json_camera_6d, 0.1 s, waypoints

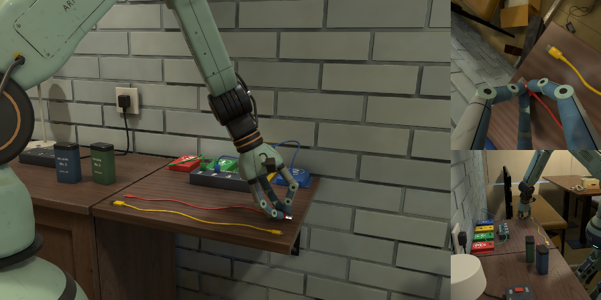R 120 128 828, 44 89 11, -85 38 36, 6, tips 0 -9 143, 13 5 145, -9 2 143. Base. Camera 1159, 1 -97 -26
{"arm": {"position": [0.120, 0.128, 0.828], "rotation": [-0.283, 0.250, -0.926, -0.852, 0.378, 0.362], "gripper": 0.006, "thumb": [0.000, -0.009, 0.143], "index": [0.013, 0.005, 0.145], "middle": [-0.009, 0.002, 0.143]}, "base": [0.000, 0.000, 0.000]}

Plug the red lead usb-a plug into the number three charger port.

{"arm": {"position": [0.125, 0.125, 0.825], "rotation": [-0.286, 0.245, -0.926, -0.854, 0.373, 0.363], "gripper": 0.000, "thumb": [0.000, -0.009, 0.143], "index": [0.006, 0.004, 0.142], "middle": [-0.004, 0.002, 0.142]}, "base": [-0.001, 0.000, 0.000]}
